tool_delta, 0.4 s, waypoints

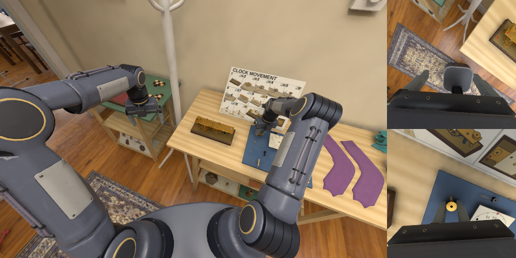R 401 709 530, 1 100 0, 100 -1 7, 25. L -201 487 426, 0 100 0, 99 0 11, 110. Base. Camera 737, 0 78 62, 100 0 0

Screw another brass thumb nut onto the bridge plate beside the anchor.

R500477393500501458475 L500500500500500500500 B500500500
